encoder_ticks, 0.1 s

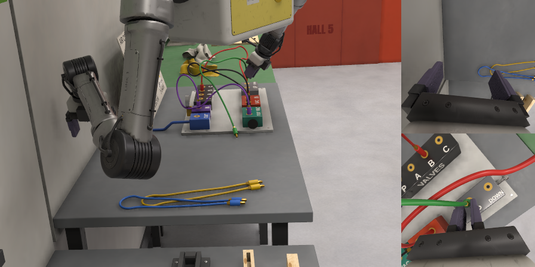R joints 45 76 -97 62 165 -17 -78, 418 -689 114, 56 5 -82, 9 -100 0, 13. L joints -11 23 -10 134 31 -104 -32, 307 223 188, 13 -20 -97, -86 -51 -1, 94. Torso joints 545. Base. Camera -772 1081 665, 60 -72 -35, -78 -62 -6
2564,2910,948,2754,3927,1851,1159,13,1924,2314,1937,3572,2396,863,1690,94,545,0,0,2048

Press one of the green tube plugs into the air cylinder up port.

2504,2890,1011,2723,3925,1844,1146,0,1924,2314,1937,3572,2396,863,1689,94,545,0,0,2048
